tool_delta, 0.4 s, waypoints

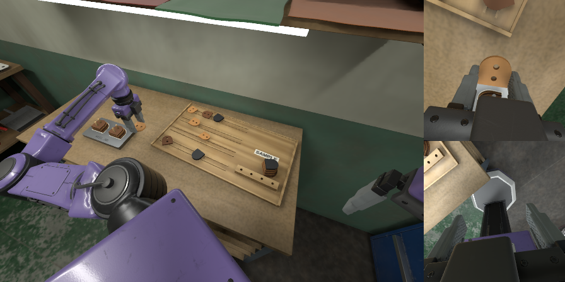R 254 269 51, 0 100 0, 64 0 -77, 94. L -306 500 491, 1 100 0, -28 0 -96, 47. Base. Head 50 51. Camera 597, 0 78 63, 100 0 0

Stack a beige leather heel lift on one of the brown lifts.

R500500500 L397504499501499394490 B500500500
